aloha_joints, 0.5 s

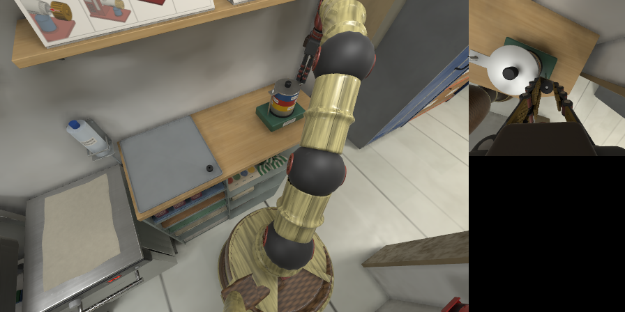R joints 42 34 10 58 2 76 -69, 584 -493 226, 5 -1 -100, 44 -90 3, 28. Torso joints 178. Base. Camera 39 153 776, 47 -24 -85, -46 -89 0
[0.739, 0.590, 0.167, 1.014, 0.031, 1.319, -1.203, 0.21, 0.178, 0.000, 0.000, 0.000]

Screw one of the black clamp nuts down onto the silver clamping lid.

[0.737, 0.592, 0.167, 1.012, 0.032, 1.324, 0.002, 0.00, 0.178, 0.000, 0.000, 0.000]
